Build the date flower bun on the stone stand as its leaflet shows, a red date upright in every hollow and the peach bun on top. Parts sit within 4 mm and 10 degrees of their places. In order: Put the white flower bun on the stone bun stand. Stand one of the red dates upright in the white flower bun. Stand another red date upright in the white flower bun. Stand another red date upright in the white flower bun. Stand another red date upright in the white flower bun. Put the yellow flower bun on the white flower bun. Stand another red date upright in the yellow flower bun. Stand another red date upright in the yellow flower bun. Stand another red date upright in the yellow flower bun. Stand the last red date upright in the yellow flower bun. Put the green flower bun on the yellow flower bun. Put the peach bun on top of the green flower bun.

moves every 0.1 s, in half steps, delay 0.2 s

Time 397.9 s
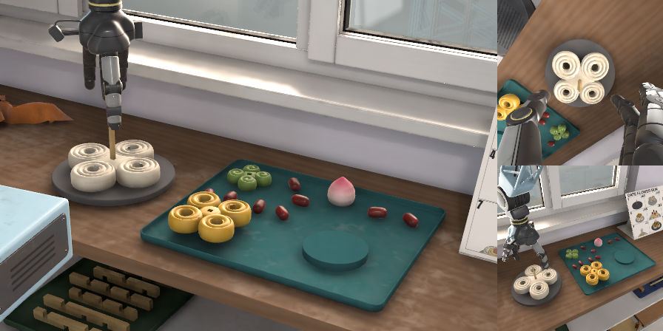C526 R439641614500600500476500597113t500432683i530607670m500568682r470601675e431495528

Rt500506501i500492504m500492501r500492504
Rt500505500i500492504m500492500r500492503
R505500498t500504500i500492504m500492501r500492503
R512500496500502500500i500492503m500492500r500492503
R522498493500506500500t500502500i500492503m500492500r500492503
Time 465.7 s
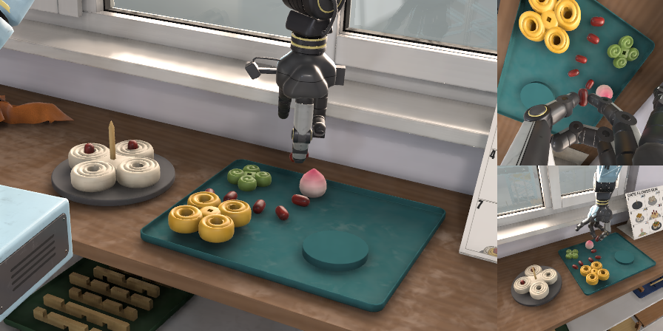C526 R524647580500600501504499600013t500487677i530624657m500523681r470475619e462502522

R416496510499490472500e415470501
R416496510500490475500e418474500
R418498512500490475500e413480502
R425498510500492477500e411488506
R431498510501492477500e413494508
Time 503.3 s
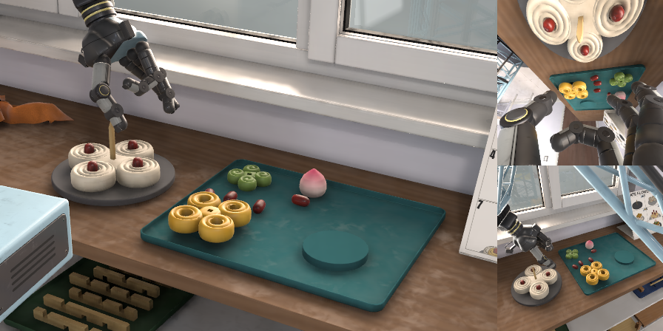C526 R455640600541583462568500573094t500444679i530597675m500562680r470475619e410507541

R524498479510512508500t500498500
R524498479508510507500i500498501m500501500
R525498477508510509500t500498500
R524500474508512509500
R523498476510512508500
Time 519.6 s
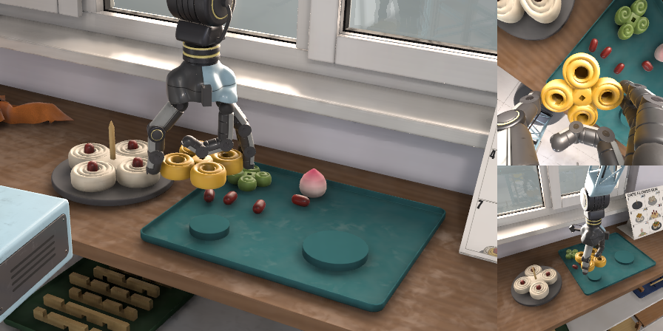C526 R483647565500600500598500519138t500420676i530578679m500581680r470475619e445484508

R461474540
R457480540500502500500
R457484540
R458488543
R458494543500502500500
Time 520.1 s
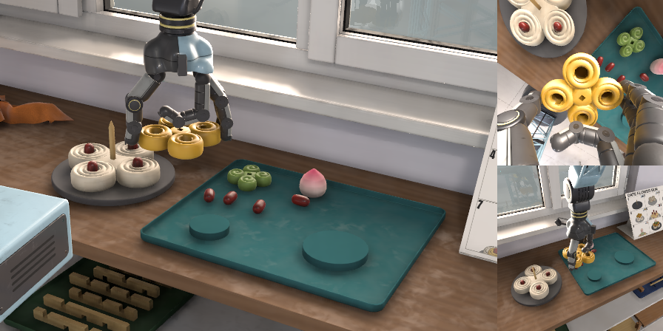C526 R473639575500600500598500518138t500420676i530578679m500581680r470475619e437482508

R459494545
R459490545
R457492545
R457496545
R457496545500502500500
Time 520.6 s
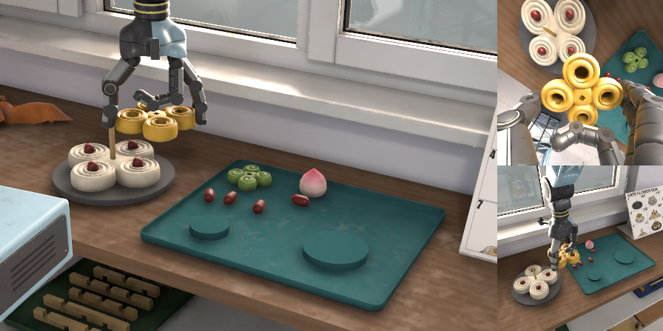C526 R461636587500600500599500517138t500420676i530578679m500581680r470475619e431484513

R457496545
R457496545502502501500
R455496544
R456498542
R459504541
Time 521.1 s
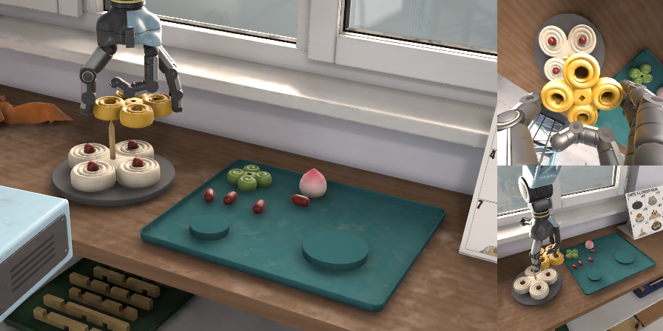C526 R450636600500600500599500515138t500420676i530578679m500581680r470475619e425487519

R465516535
R471524528
R479520518
R488512511
R495504502
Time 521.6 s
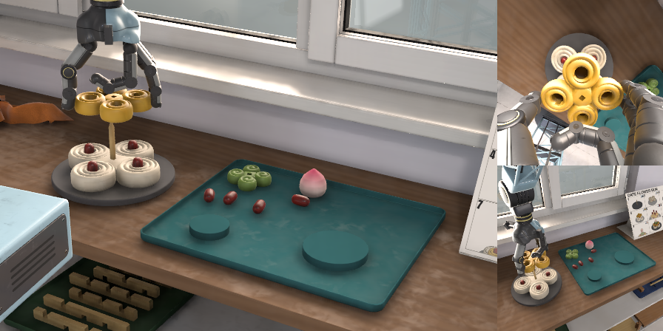C526 R440638610500600500599500515138t500420676i530578679m500581680r470475619e420492526

hold
R500498500
hold
hold
hold
R500500500
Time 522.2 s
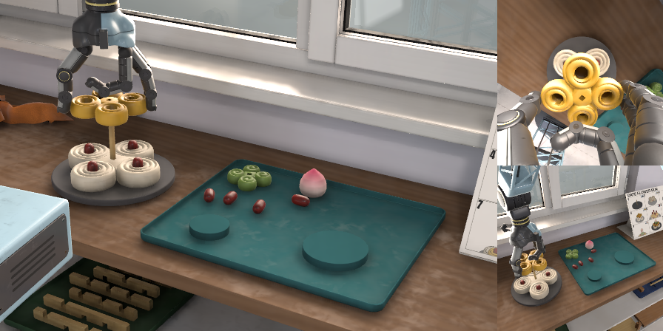C526 R438640611500600500599500515138t500420676i530578679m500581680r470475619e420493527

hold
R500502500
R501504498500502500500
R503508499
R502510501500502500500
R502510501
R502508501
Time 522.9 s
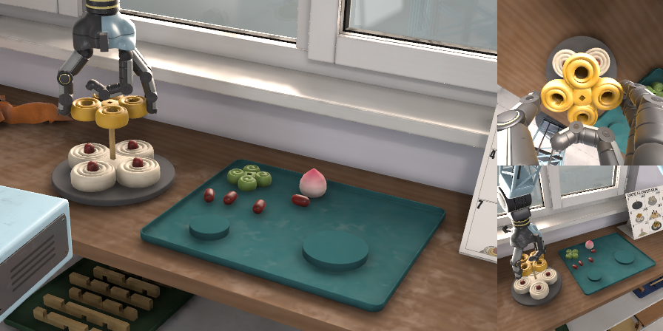C526 R438642611500600500599500514138t500420676i530578679m500581680r470475619e420494528

R500508500
R500510500
R498512499
R501510498
R501510498
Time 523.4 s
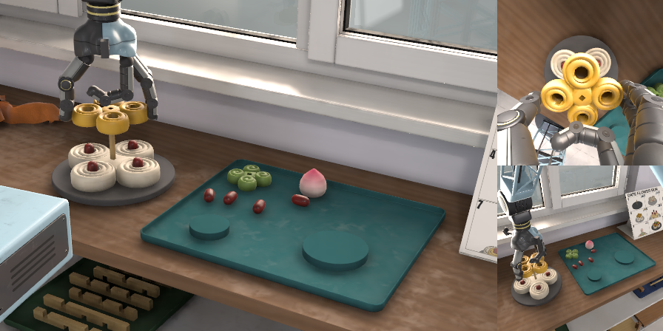C526 R438645612500600500599500514138t500420676i530578679m500581680r470475619e420496529

R502510501
R500510500
R500510500
R500510500
R500508500
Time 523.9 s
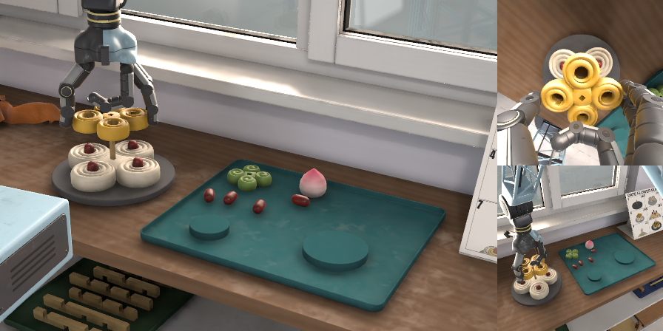C526 R438648611500600500599500514138t500420676i530578679m500581680r470475619e420497531

R500508500
R500508500
R500510500
R500510500
R500510500
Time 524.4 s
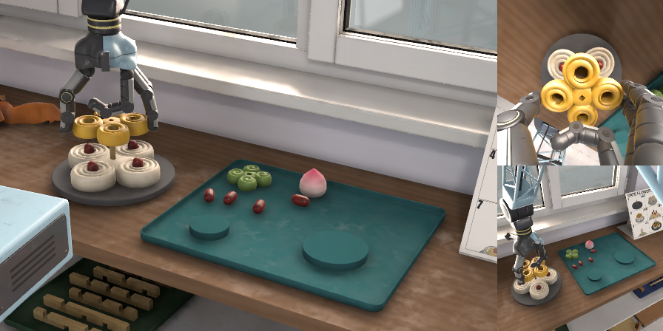C526 R438651612500600500599500514138t500420676i530578680m500581680r470475619e420499532

R500510500
R500510500
R500510500
R500510500
R501510498
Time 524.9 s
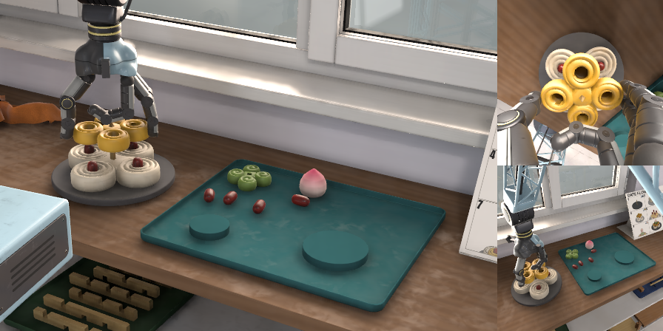C526 R438654612500600500599500514138t500420676i530578680m500581680r470475619e421500534

R501512498
R500512500
R500510500
R500508500
R500510500
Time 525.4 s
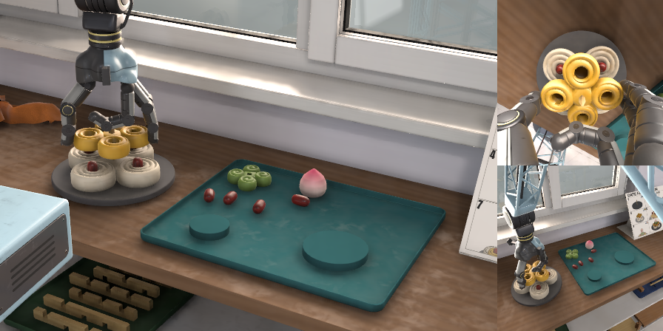C526 R438657612500600500599500514138t500420676i530578680m500581680r470475619e421502536

R500510500
R500510500
R498508499
R498510499
R501510498
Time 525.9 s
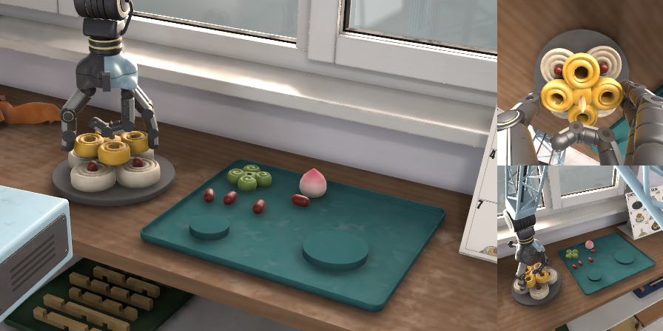C526 R438660612500600500599500514138t500420676i530578680m500581680r470475619e421504537

R501510498
R500508500
R498506499
hold
R500500500
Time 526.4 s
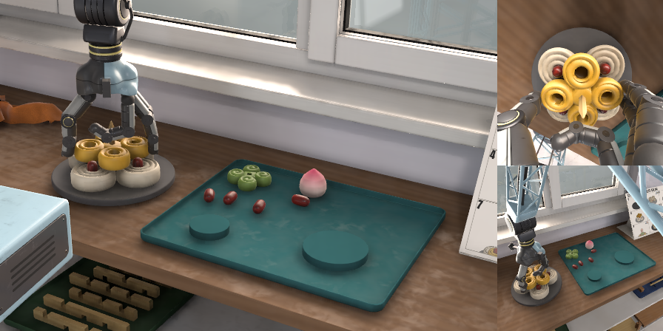C526 R438663611500600500599500514138t500420676i530578680m500581680r470475619e421505538

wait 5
R501500498
hold
R500502500
R500502500
R500502500
hold
hold
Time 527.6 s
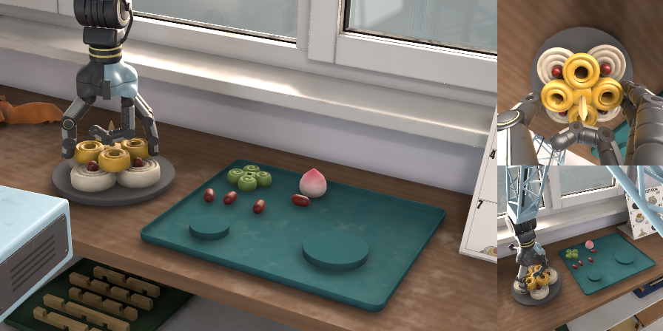C526 R438664611500600500599500514138t500420676i530578680m500581680r470475619e421506539

R500500500
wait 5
Rt500510505i500503500m500498502
Ri500513496m500495503
R503500499i500514495m500495503
Rt500510505i500514495m500495503
Ri500514494m500496503
Ri500514493m500498502
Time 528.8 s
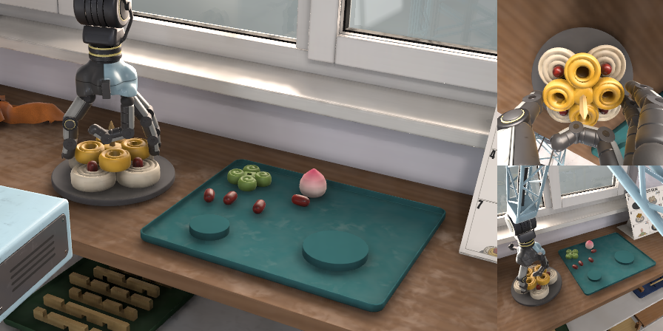C526 R438663611500600500599500514139t500421679i530590676m500584680r470475619e421505539

Rt500506503i500512494m500500501
Rt500501502m500501499
Rt500495499i500505498m500505497
R502504501
R502504501t500479490i500505498m500500499
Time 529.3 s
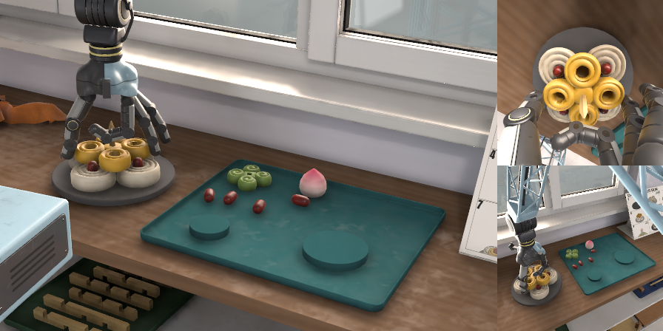C526 R438663611499600500599501514144t500419680i530608668m500586681r470475619e422505539

Rt500479490i500505497
Rt500484492i500506496
Rt500498499i500508494m500501500
R500496500t500504502i500505496m500501499
R500492500t500505503i500504497m500501499
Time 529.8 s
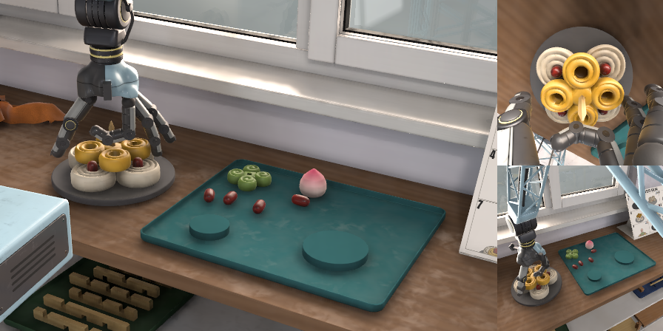C526 R438664611500600500599500514152t500399671i530615664m500587679r470475619e422506539

R500484500t500504502i500502498
R500476500t500503502
R500468500i500502499
R500462500t500502501i500501500
R500458500i500501500
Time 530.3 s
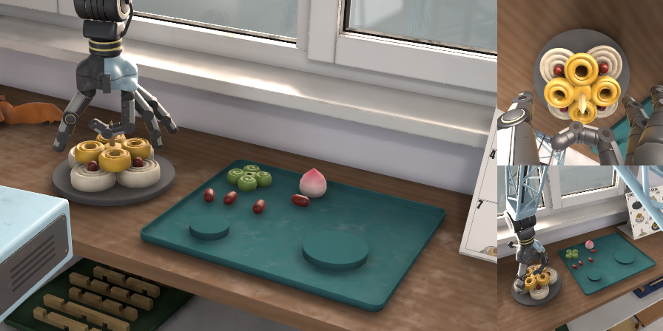C526 R438660612500600500599500514152t500404674i530621660m500588678r470475619e421504537

R502460501i500503497
R502458501i500504496
R501456498
R501458498i500501499
R500464500
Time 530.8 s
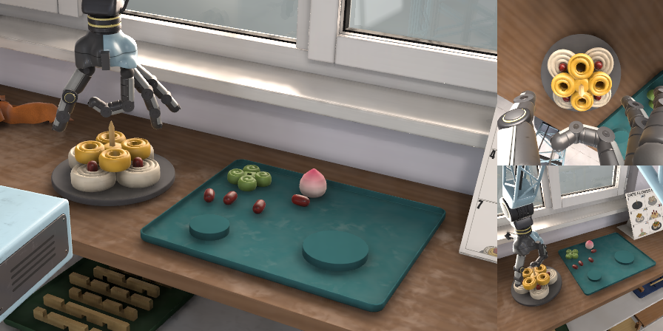C526 R438649612500600500599500514152t500406675i530625656m500588678r470475619e420498532

R499474502i500499501
R500482500
R500490500
hold
hold
